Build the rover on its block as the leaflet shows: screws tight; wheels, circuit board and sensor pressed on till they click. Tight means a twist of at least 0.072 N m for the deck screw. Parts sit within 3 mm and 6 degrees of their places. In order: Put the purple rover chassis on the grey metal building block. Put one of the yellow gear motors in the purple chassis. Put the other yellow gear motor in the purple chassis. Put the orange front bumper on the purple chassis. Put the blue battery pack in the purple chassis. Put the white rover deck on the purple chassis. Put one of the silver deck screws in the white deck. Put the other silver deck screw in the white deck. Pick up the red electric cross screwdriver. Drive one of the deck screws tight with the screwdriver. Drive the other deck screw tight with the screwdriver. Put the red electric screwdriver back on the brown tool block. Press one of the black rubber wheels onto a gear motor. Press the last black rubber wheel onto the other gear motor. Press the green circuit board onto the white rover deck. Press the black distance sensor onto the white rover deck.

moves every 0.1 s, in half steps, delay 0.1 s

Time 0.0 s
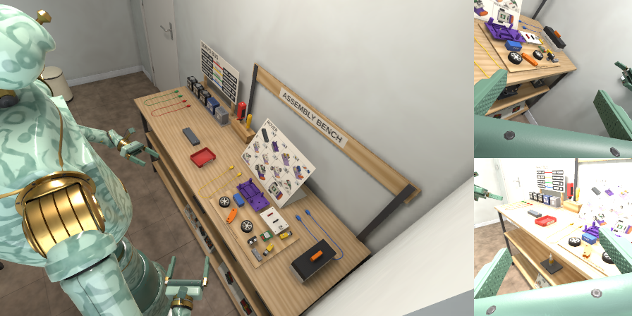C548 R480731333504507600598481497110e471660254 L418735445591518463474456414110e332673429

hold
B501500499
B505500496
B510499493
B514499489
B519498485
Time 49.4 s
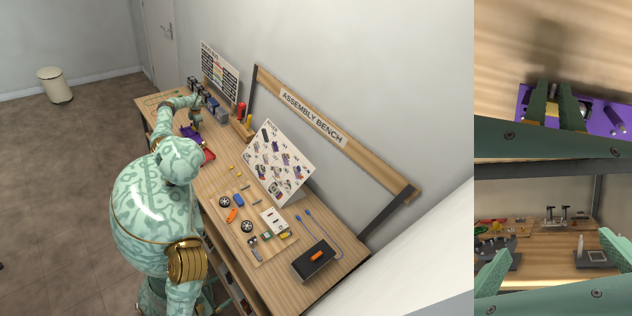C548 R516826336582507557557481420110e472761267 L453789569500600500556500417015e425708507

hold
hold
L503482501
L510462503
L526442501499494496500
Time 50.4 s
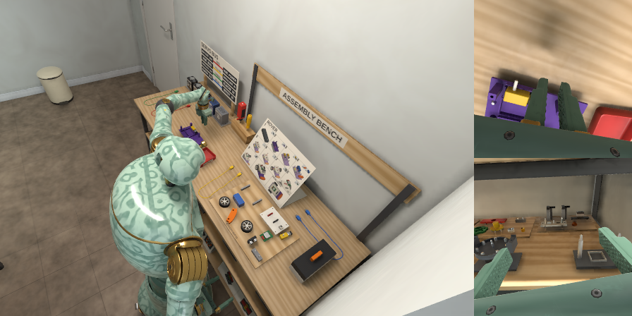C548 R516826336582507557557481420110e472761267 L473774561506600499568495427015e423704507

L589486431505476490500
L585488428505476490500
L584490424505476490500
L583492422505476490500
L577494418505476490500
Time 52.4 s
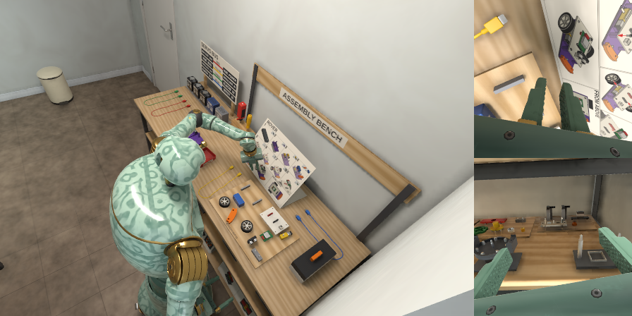C548 R516826336582507557557481420110e472761267 L549770467532594493594469509019e466716502

L559500399464486495500
L556502403464488497500
L552504402464490497500
L547504402463490498500
L543504401461490498500
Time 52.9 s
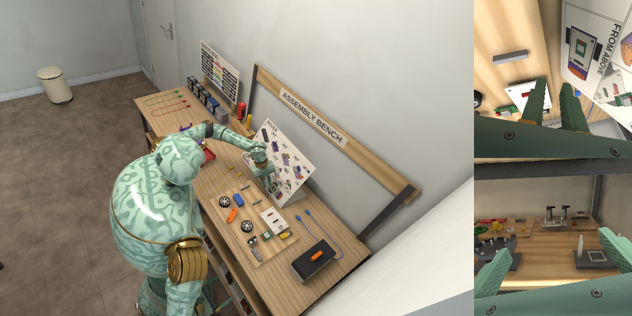C548 R516826336582507557557481420110e472761267 L564770440536587466592474530019e480725492

L539506403461492498500
L532512401463492499500
L525516400463492499500
L519520396461492500500
L515526395463492499500
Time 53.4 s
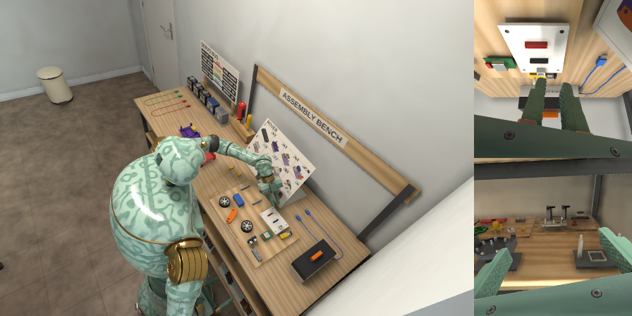C548 R516826336582507557557481420110e472761267 L572774413538571441589488544019e486739479

L514530400466492501500
L517532412471492503500
L518530437481494501500
L515524462491498499500
L509514484
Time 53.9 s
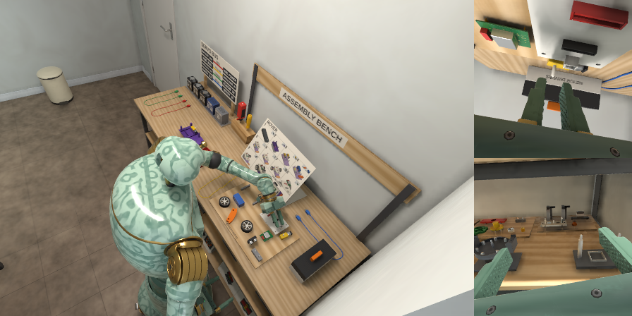C548 R516827336582507557557481420110e472761267 L576781392540558429587500550019e489750465

hold
L498500501
hold
L501502497
L512506487500506500500
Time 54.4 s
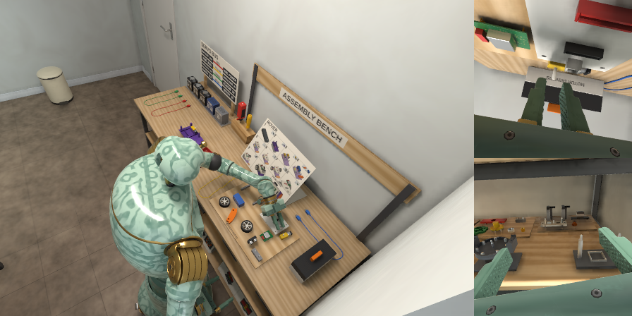C548 R516826336582507557557481420110e472761267 L577782392541557429587500550019e489750464

L522512474500512500500
L521514472500512500500
L512514476500508500500
L506512483
L506510487
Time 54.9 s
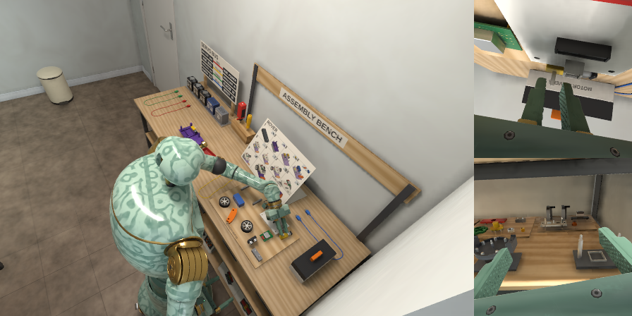C548 R516826336582507557557481420110e472761267 L581785385535557426591500542019e495749456

L506510489
L504508488
L503506490
L502506495
hold
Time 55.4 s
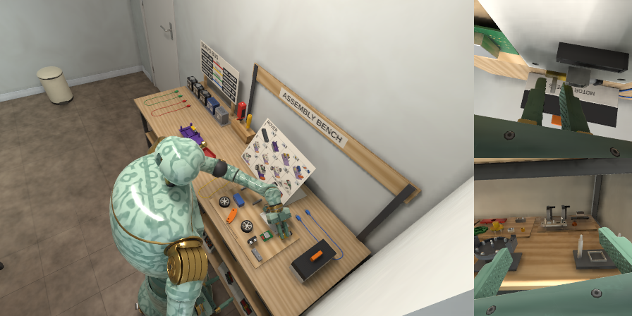C548 R516826336582507557557481420110e472761267 L582788383535557426590500543019e496749452

L501500497
hold
L500500500
hold
L499498503
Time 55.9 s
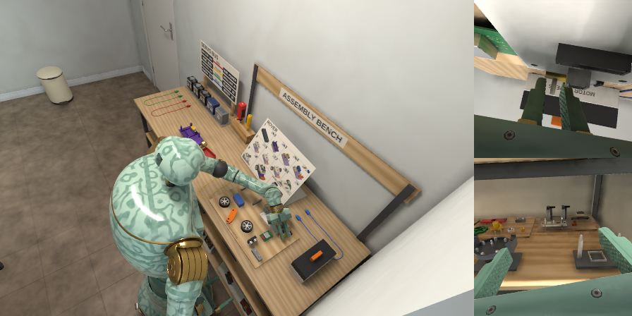C548 R516827336582507557557481420110e472761267 L582788383535557426590500543019e497749452

L495490510
L489482521
L483472534502502499500
L481468540
L487478527
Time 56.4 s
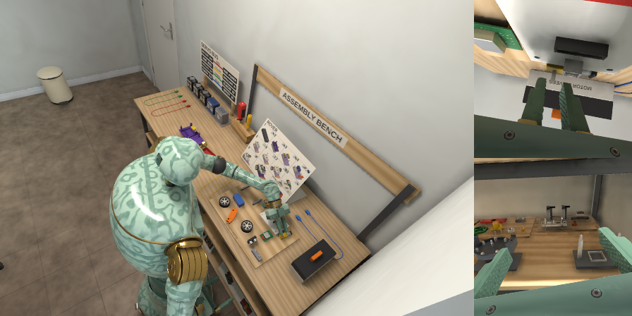C548 R516826336582507557558481420110e472761267 L579783389535558426591499542019e494748460

hold
hold
hold
L486488518498494501500
L476480533498490501500
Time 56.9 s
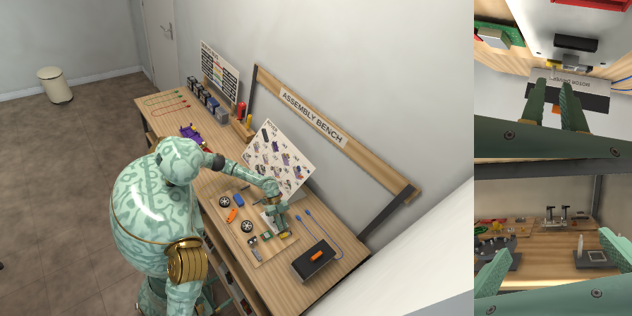C548 R516827336582507557558481420110e472761267 L578781392536558427590500543019e492748463

L484492519497490499500
L500508494499494498500
L506510487
hold
hold
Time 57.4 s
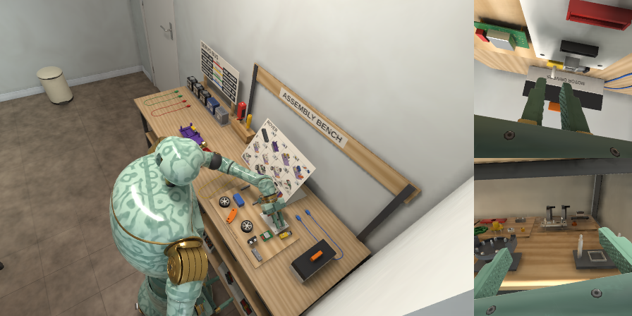C548 R516827336582507557557481420110e472761267 L576781393540557428588499548019e489749465

hold
L506510489500504500500
L513518478500506500500
L513518478
L508512482500502500500
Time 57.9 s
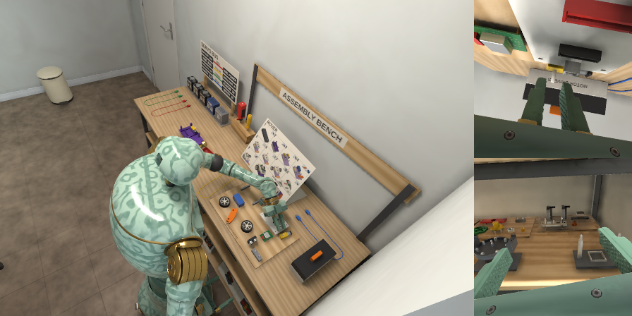C548 R516827336582507557557481420110e472761267 L578784390537557427589500545019e492750461

L505510485
L506508489
L506508489
L505508490
L503506492
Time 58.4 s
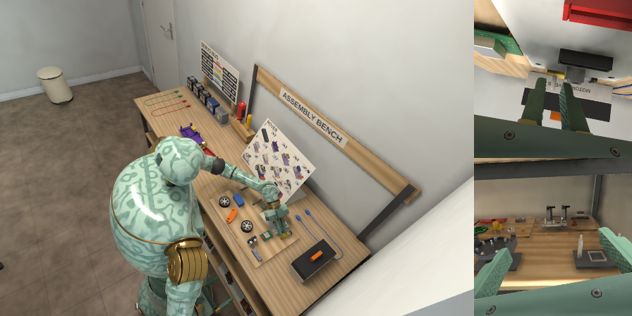C548 R516826336582507557557481420110e472761267 L580786386537557427589500545019e494750457

L502504495
hold
L499500498
L500500500500500500481
hold
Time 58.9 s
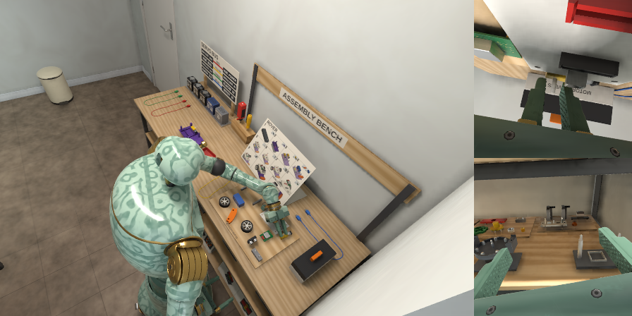C548 R516826336582507557557481420110e472761267 L580787385537557427589500545007e494750456

hold
hold
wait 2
L498480501
L497460503504502499500
L488442520514504492500
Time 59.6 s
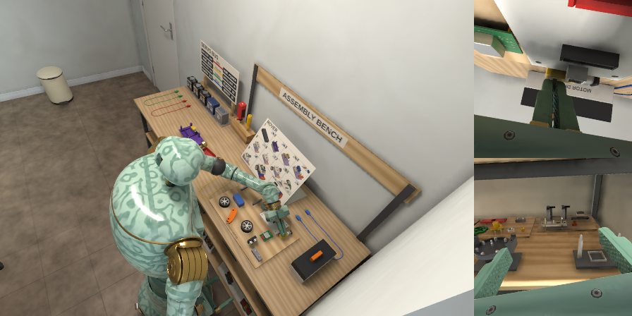C548 R516826336582507557557481420110e472761267 L580783386537558427590499545004e494749458

L479434540523508487500
L467436564528512485500
L459446583530514484500
L452458592531514486500
L449466595531516486500
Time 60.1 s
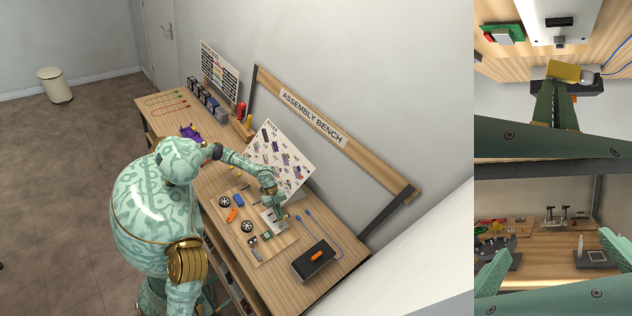C548 R516826336582507557558481420110e472761267 L571769403540569440591476533004e489738477

L448474598532516488500
L449480600532516489500
L449484600532518489500
L447488600532518489500
L445492601531518492500
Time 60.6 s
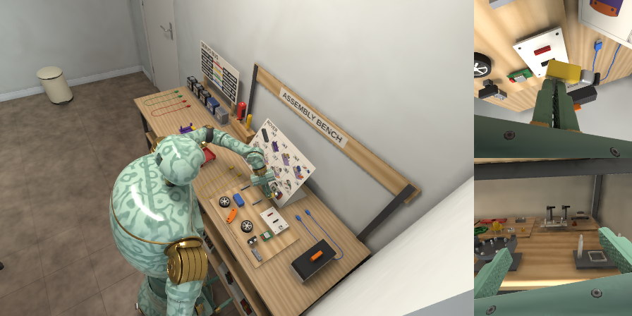C548 R516826336582507557558481420110e472761267 L558764430541580456591459510004e475726495

L446494603532518494500
L446498603532520494500e434454541
L448498602532520494500
L446500603533520496500
L446502603533520498500
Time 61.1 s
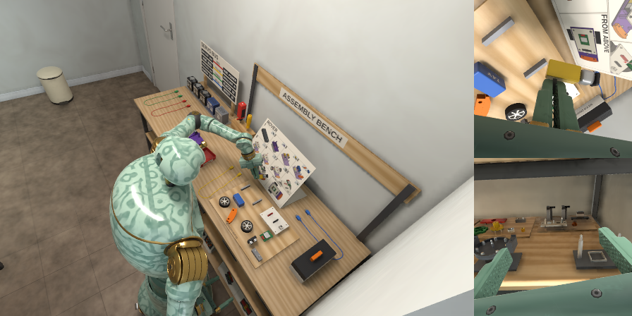C548 R516826336582507557558481420110e472761267 L544763457540588473587454482004e457716505

L446502603533520498500
L446502603532522498500
L446504603532522500500
L445506601531520503500
L447510600531520503500
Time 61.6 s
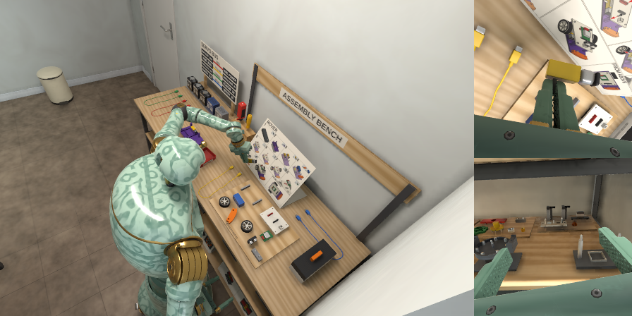C548 R516826336582507557558481420110e472761267 L530764484538592492580463453004e439709508

L447512600531520503500
L447516600532520505500
L447522600531520507500
L448530598531520507500
L450540593531520507500
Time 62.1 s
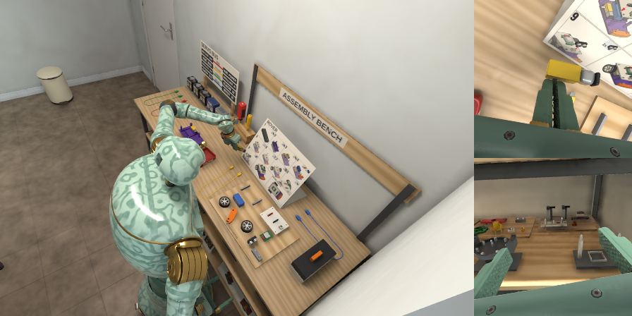C548 R516826336582507557558481420110e472761267 L516770511534593511570483431004e426706507

L454554585532522509500
L457566577530522510500
L464570568528518511500
L471568557525516509500
L482556537517512506500
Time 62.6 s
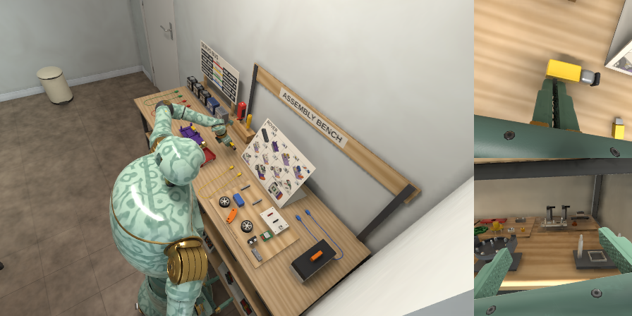C548 R516826336582507557558481420110e472761267 L506787531529591529556508418004e423707507

L490540519510506503500
L496520506
hold
L499500498
hold
L502500499498500501500
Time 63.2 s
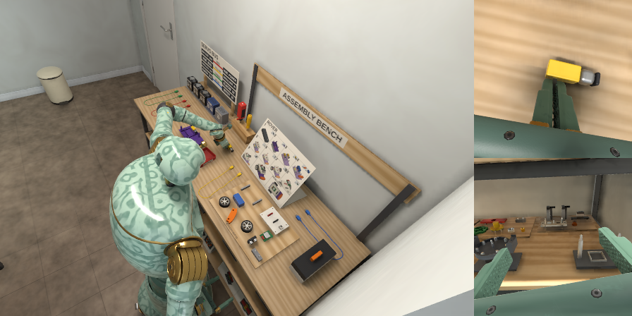C548 R516826336582507557557481420110e472761267 L504792533529590532554513417004e424709507

L502502499492498501500
L504504500484494502500
L504504500481494501500
L504504500482496503500
L503506501488496503500
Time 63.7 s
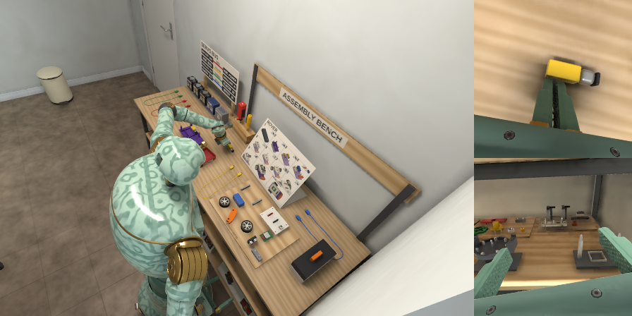C548 R516826336582507557557481420110e472761267 L505794533526594521556503418004e427710507

L500508500
L500508500e504496500
L499508498
L500498500
hold
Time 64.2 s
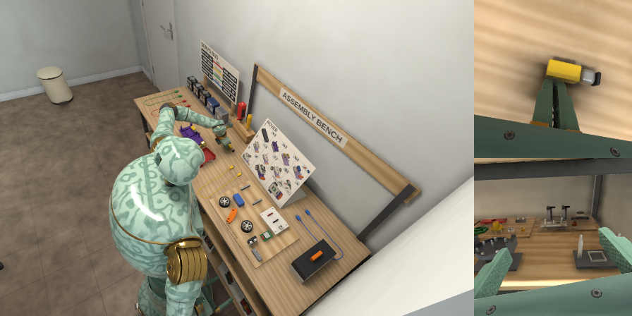C548 R516827336582507557558481420110e472761267 L505794533526595520557502418004e428710507

hold
hold
hold
hold
L499500498500500500512
hold
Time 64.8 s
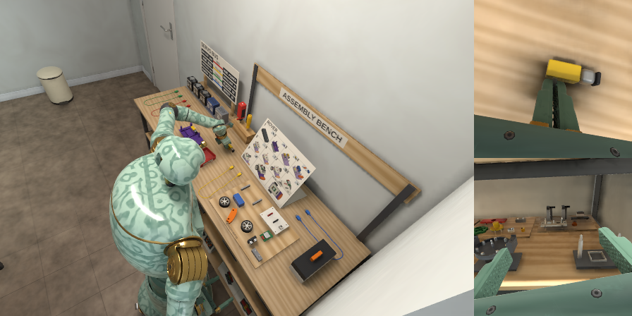C548 R516826336582507557557481420110e472761267 L506794534525595520557502418006e428710507

hold
hold
L498500501497500503500
L497500499490502513500
L499500498482502520500e533516502
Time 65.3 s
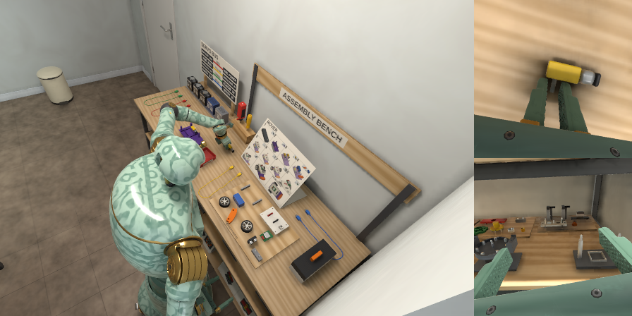C548 R516826336582507557557481420110e472761267 L505794533522596517557502418016e430710507

L499502496481500523500
L499504496482500524500
L499502498481502523500
L499502496485502517500
L499500498495500509500
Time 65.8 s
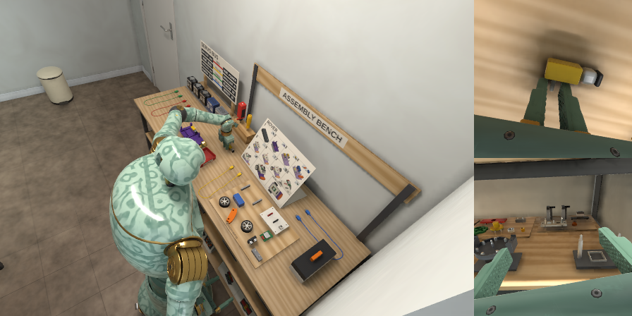C548 R516826336582507557558481420110e472761267 L505795533502600500556499417016e440714507

hold
hold
L500498500500500500484
hold
hold
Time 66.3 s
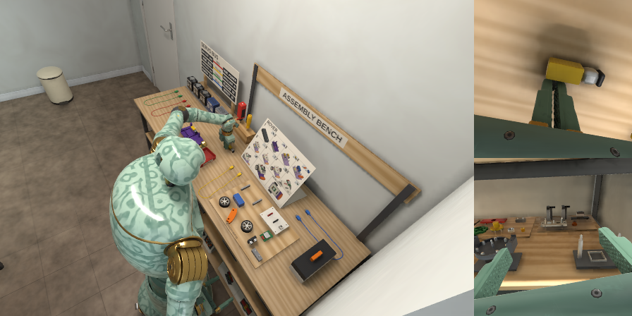C548 R516826336582507557557481420110e472761267 L505795533501600500556500417004e441714507

hold
L500500500
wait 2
L500480500
L501458502
L503432512503500497500
L502416527509500494500
L500416556518500491500
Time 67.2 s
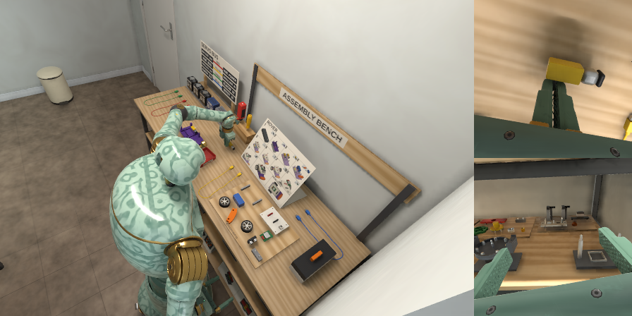C548 R516826336582507557557481420110e472761267 L505785535503600502556500417004e438710508

L497426581523500489500
L484438596527500487500
L466446599528500489500
L447458594525500492500
L431472587520498496500
